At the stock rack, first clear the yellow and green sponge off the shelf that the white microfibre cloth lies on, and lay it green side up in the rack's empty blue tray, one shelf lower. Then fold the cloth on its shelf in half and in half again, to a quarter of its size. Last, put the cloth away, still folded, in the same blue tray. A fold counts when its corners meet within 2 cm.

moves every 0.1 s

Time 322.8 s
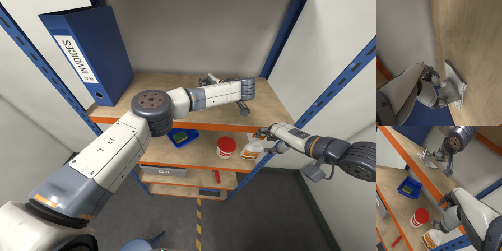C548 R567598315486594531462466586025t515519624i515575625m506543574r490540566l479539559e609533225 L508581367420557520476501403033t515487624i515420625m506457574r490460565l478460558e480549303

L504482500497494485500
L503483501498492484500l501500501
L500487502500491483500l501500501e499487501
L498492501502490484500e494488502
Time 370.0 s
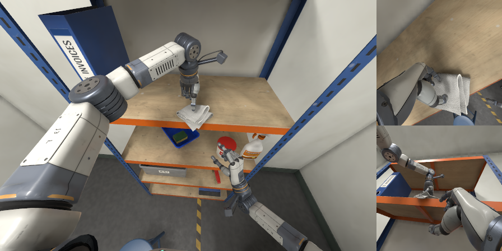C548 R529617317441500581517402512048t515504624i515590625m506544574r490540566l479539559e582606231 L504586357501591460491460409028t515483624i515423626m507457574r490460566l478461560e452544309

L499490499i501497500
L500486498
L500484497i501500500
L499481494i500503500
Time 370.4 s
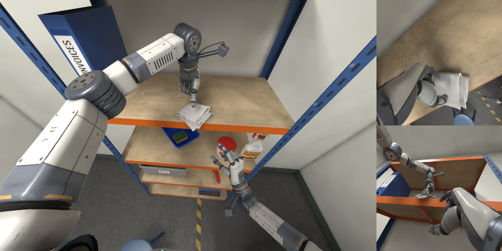C548 R529617317441500581517402512048t515504624i515590625m506544574r490540566l479539559e582606231 L504580356501591459491460409030t515483624i516421626m507457574r490460566l478461560e452541309

L499479491
L499480490
L499483491e496489498
L499490495
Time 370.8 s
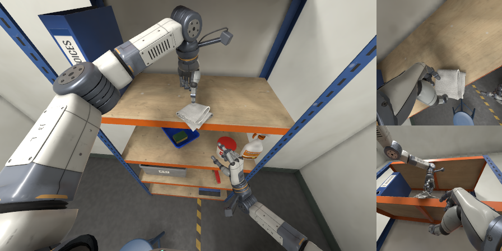C548 R529617317441500581517402512048t515504624i515590625m506544574r490540566l479539559e582606231 L504572352501591460491460409028t515483624i515423626m507457574r490460566l478461560e450537308

L500497499
hold
hold
R499488500t500506500i500493500 L500505504t500494500i500507500
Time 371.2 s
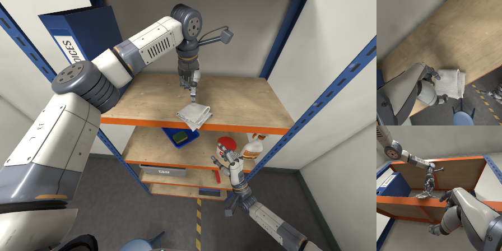C548 R529617317441500581517402512048t515504624i515590625m506544574r490540566l479539559e582606231 L504572352501591459491460409028t515483624i515424626m507457574r490460566l478461560e450536308

R498476501t500513500i500486500 L501509507t500488500i500512500
R498469501i500487500 L502512509i500507500
R498467502t500511500i500488500e509494492 L502512509t500496500i500506500
R498467502t500509500i500495500e504497490 L501512510
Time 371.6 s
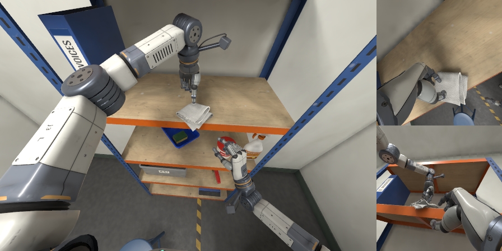C548 R528603318441500581517402512026t515518624i515574625m506544574r490540566l479539559e586603228 L504577356501591459491459409013t515473625i515434626m507457574r490460566l478461560e452538308

R497467503500499500500t500508500i500496500e502497491 L501511510t500496499i501508498m500500499r500500499l501500499
R495471506498497496500t500502500i500496500 L501510508t500498500i500501499m499500500r500500501l501500500
R494476510496495492500t500502500 L501511507r500500501
R492479514495493488500t500506499i500494499m500500499r500500499 L501510506
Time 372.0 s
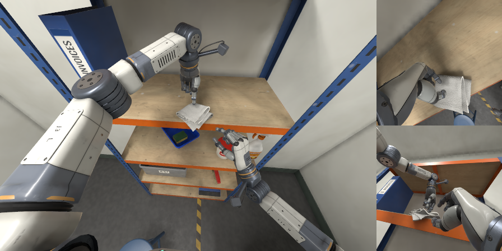C548 R526593320438506578510402516019t515523624i515570625m506544574r490540566l479539559e589600227 L504581359501591459491459409009t515471624i516437625m506457574r490460566l479461560e455541309

R491482516495491486500t500502500i500499500m501500500r499500500 L501508504
R490483517494490485500t500506499i500494499m500500499r500500499l500500499 L500507501
R489484518494490485500t500498501i500501501m500500501r500500501l500500501 L499507500
R489484518494491485500l500500501 L499507500
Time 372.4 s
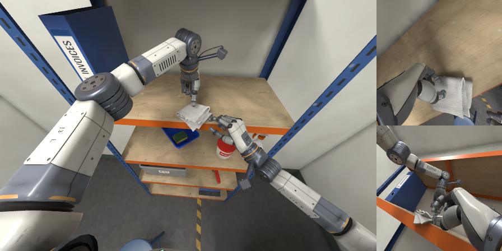C548 R520586328431530566483405525014t515526624i515567625m506543574r490540566l479539560e597592238 L504585360501591459491460409010t515471625i516436625m506457574r490460566l479461560e455542309

R489484518494491485500 L500508501
R491487515495492487500t500499500 L501508501
R493489513496494490500 L501507500
R497494507497497494500
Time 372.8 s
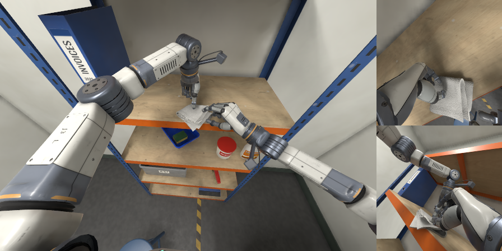C548 R517581334431546556464411529016t515525625i516569626m506543575r490540567l479539560e603578252 L505588360501591459491460409010t515471625i516437625m506457574r490460567l479461560e455544309

Li499499501
L500501500
hold
hold
Li499498500
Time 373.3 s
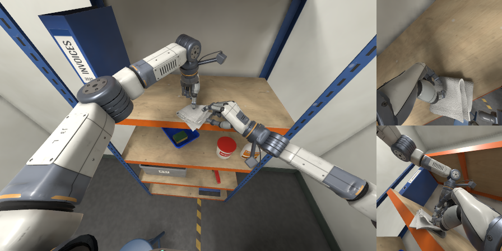C548 R517581334431547555464412530016t515525625i516569626m506543575r490540567l479539560e603576253 L505588360501591459491460409010t515471625i515437625m506457574r490460566l479461560e455544309

R497499501
R492498501
R488496501 Li499497501
R487496500
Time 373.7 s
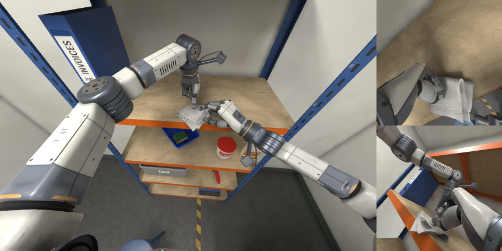C548 R513580335431547555464412530016t515525625i516569626m506543575r490540567l479539560e602578254 L505588360501591459491460409010t515471625i515437625m506457574r490460567l479461560e455544309

R489498500
R492503501 Li499497500
R495506501
R498508501
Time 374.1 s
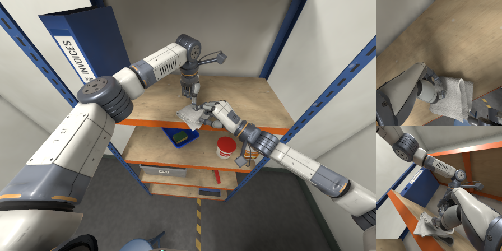C548 R510581335431547555464412530016t515525625i516569626m506543575r490540567l479539560e600581256 L505588360501591459491460409010t515471625i515437625m506457574r490460566l479461560e455544309

R499509500 Li499496501
R499509500
R499509500
R499509501
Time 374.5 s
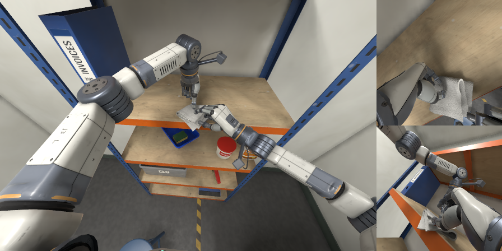C548 R510585335431547555464412530016t515525625i516569626m506543575r490540567l479539560e599583256 L505588360501591459491460409010t515471625i515436625m506457574r490460566l479461560e455544309

R499507501
hold
R500501500
hold
Li499496500
R499500501
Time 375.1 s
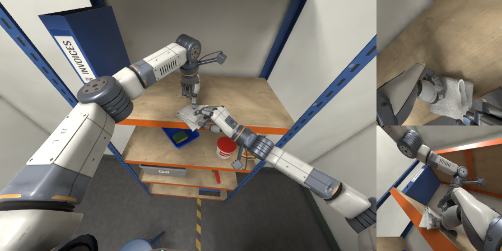C548 R510586335431547555464412530016t515525625i516569626m506543575r490540567l479539560e598584255 L505588360501591459491460409010t515471625i515436625m506457574r490460566l479461560e455544309

R497500501
R495500502
R495500502 Li499496501
R495500502
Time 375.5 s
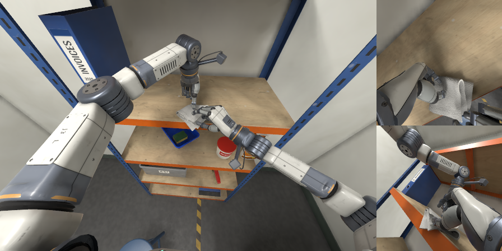C548 R508586336431547555464412530016t515525625i516569626m506543575r490540567l479539560e597585256 L505588360501591459491460409010t515471625i515436625m506457574r490460567l479461560e455544309

R495500502
R495500502
R494501502
hold
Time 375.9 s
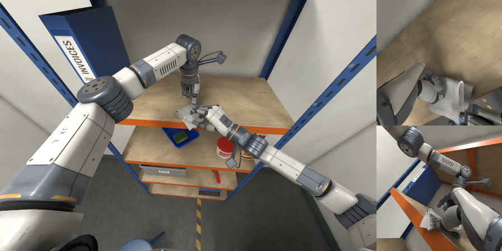C548 R505586336431547555464412530016t515525625i516569626m506543575r490540567l479539560e596586258 L505588360501591459491460409010t515471625i515436625m506457574r490460566l479461560e455544309

R498500501
hold
hold
hold
R500500497 L499501497
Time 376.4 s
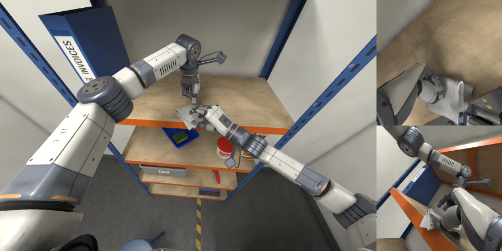C548 R505586336431547556464412530016t515525625i516569626m506543575r490540567l479539560e595586258 L505588360501591459491460409010t515471625i515436625m506457574r490460566l479461560e455544309

R500501494 L499501493
R499501492 L499501491i499497501
R499500492 L499501490i499498501
R500500492 L499502490
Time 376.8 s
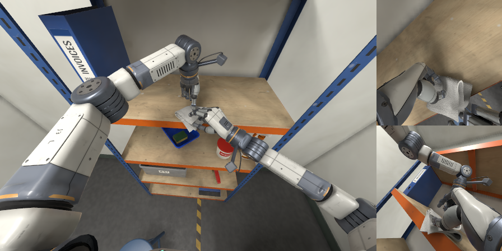C548 R505587333431547555464412530016t515525625i516569626m506543575r490540567l479539560e596588256 L504588357501592460491460409011t515471625i515434626m506457574r490460567l479461560e451545309

R500500493 L499502492
R497500497 L499502495i500499500
R493501501
R492501503 Li500499500
